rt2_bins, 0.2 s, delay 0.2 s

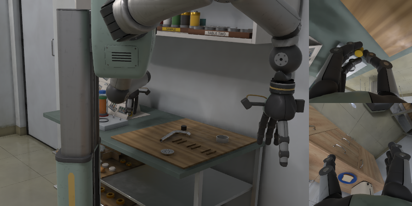R 467 -301 281, 0 0 -100, 0 100 0, 126, tips 0 -75 145, 23 74 147, 0 74 147, -23 74 147. L -12 668 106, -7 11 -99, -7 -99 -11, 15, tips 0 13 145, 23 -4 144, 0 -19 148, -23 -2 144. Base. Camera 190 -1225 614, -4 97 -23, 100 5 2

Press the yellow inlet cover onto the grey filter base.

0 128 128 128 128 128 128 0 128 128 128 128 128 128 128 128 128 128 128 128 86 123 138 133 129 131 255 128 128 128 128 128 128 128 128 128 128 128 128 128 128 128
